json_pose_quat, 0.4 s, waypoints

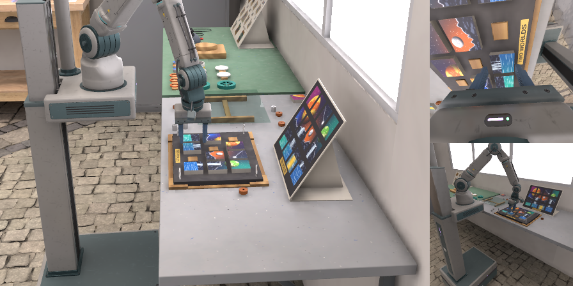R 352 -309 61, 1 20 -98, -100 4 0, 61. Base. Camera 228 -2016 822, 10 90 -41, 99 -11 0
{"arm": {"position": [0.352, -0.309, 0.061], "rotation": [0.073, -0.690, 0.717, 0.071], "gripper": 0.061}, "base": [0.000, 0.000, 0.000]}

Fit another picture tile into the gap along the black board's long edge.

{"arm": {"position": [0.497, -0.262, 0.079], "rotation": [0.076, -0.648, 0.755, 0.067], "gripper": 0.068}}
